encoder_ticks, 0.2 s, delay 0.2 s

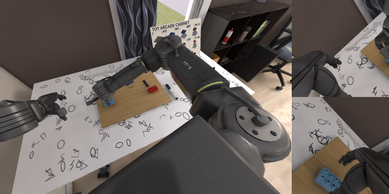R joints 87 23 -112 102 42 -70 100, 532 -42 767, -1 0 -100, 100 -8 -1, 74, tips 13 -4 105, 20 80 105, 5 84 105, -9 34 55, -18 33 50. L joints 108 50 -115 134 41 -65 90, 478 123 904, 17 -3 -99, -97 17 -17, 81, tips 12 8 104, 20 -86 105, 5 -87 105, -9 -34 55, -18 -33 50. Torso joints 627. Base. Head -33 55. Camera 114 -39 1286, 48 -32 -82, -55 -84 0
3037,2313,771,3207,2530,1255,3186,74,13,-4,105,20,80,105,5,84,105,-9,34,55,-18,33,50,3278,2617,736,3569,2516,1303,3067,81,12,8,104,20,-86,105,5,-87,105,-9,-34,55,-18,-33,50,627,0,0,2048,1671,2669

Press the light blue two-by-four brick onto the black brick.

3003,2304,761,3179,2497,1272,3196,51,12,8,105,20,69,105,5,71,105,-9,34,55,-18,33,50,3278,2617,736,3569,2516,1303,3067,81,13,8,104,20,-85,105,5,-87,105,-9,-34,55,-18,-33,50,627,0,0,2048,1671,2669
